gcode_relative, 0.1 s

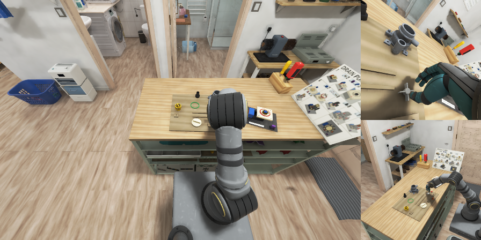R 530 -133 61, 0 0 -100, 79 -62 0, 23, tips 13 21 105, 20 57 105, 6 57 105. Base. Head 0 53. Camera 14 159 678, 60 0 -80, 0 -100 0

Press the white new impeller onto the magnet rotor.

G91 G1 X0.0 Y0.0 Z0.0 A0.0 B0.0 C0.0 S23.1
